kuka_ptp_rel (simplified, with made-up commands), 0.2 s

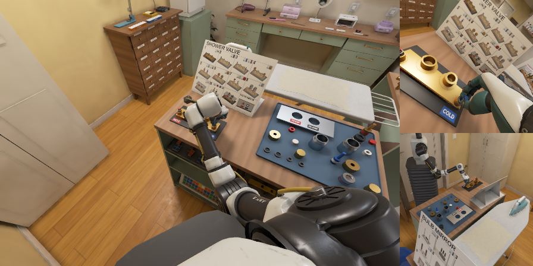R joints 23 2 93 -26 -89 45, 519 -324 76, 1 0 -100, 63 -78 1, 2, tips 14 39 125, 24 55 125, 6 56 126, -10 43 56, -22 42 51. Torso joints 405. Base. Head -25 50. Camera 64 -36 643, 57 -27 -77, -42 -91 0

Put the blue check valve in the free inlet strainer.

PTP_REL {A1 -0.08, A2 -0.08, A3 -0.03, A4 -0.10, A5 0.12, A6 0.05}
GRIP(0.0)
SET_thumb({thumb_x 0.9, thumb_y 3.3, thumb_z -1.2})
SET_index({index_x 0.1, index_y -1.6, index_z -0.4})
SET_middle({middle_x 0.4, middle_y -1.1, middle_z -0.6})
